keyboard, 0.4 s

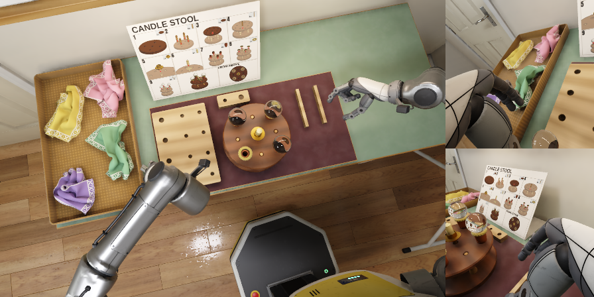R 367 885 289, -46 82 -35, -61 0 79, 35, tips 13 16 134, 17 86 136, 7 47 80, -11 43 71. L -164 891 77, 1 100 1, 90 0 -43, 71, tips 11 -7 134, 25 -95 136, 7 -95 135, -11 -43 71. Base. Camera 1087, 0 98 18, 100 0 0

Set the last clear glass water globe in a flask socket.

L> a6 f46 s6 q6
